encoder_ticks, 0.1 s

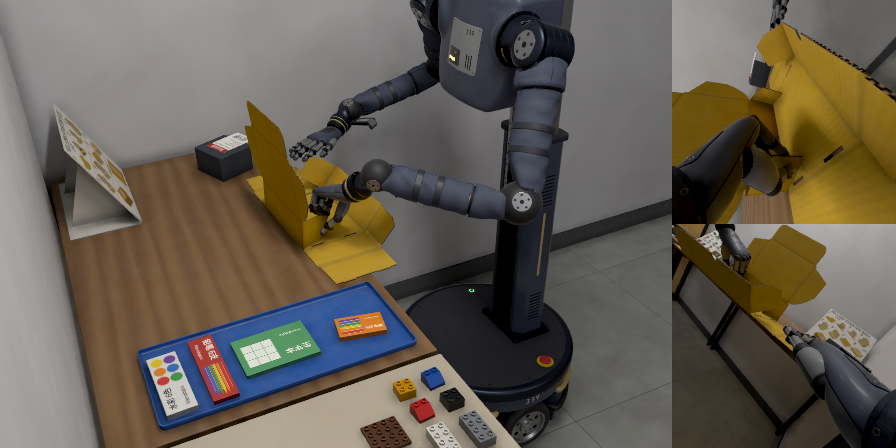R joints -32 31 13 103 106 -34 -80, 386 -325 773, 43 28 -86, 76 40 51, 29, tips 56 104 74, 27 142 100, 4 153 102, -17 145 98, -40 123 85. L joints 21 25 -37 100 46 -52 -58, 537 59 830, 51 -2 -86, -11 99 -9, 0, tips 13 -32 121, 18 -44 123, 6 -46 60, -11 -43 56, -22 -42 51. Torso joints 726. Base. Camera 1060 1441 1733, -32 -79 -52, -91 40 -5
1682,2404,2197,3218,3251,1666,1136,29,56,104,74,27,142,100,4,153,102,-17,145,98,-40,123,85,2289,2333,1625,3188,2577,1457,1394,0,13,-32,121,18,-44,123,6,-46,60,-11,-43,56,-22,-42,51,726,0,0,2048

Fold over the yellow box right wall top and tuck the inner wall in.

1668,2244,2281,3169,3365,1592,898,29,56,104,74,27,144,96,4,154,102,-17,145,98,-40,123,85,2288,2332,1619,3159,2595,1465,1374,0,19,-62,108,25,-13,100,6,-45,63,-11,-43,56,-22,-42,50,726,0,0,2048
